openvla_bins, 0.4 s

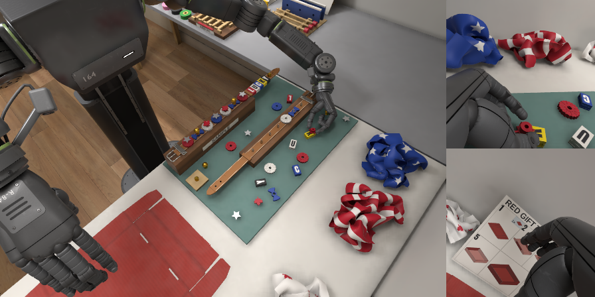R -167 111 333, 9 55 83, 67 59 -46, 81, tips 13 -10 103, 18 89 104, 3 89 105, -11 90 102, -24 88 86. L 285 -64 839, -53 82 19, -70 -56 44, 9, tips 13 -24 104, 13 -55 105, 5 -37 62, -8 -34 55, -18 -32 50. Base. Camera 723, -9 -55 -83

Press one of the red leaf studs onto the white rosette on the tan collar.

128 128 128 128 128 128 255 128 128 128 128 128 128 128 128 128 128 128 128 128 128 128 128 129 128 128 128 128 29 128 128 128 128 128 128 128 128 128 128 128 128 128 128 128 128 128 128
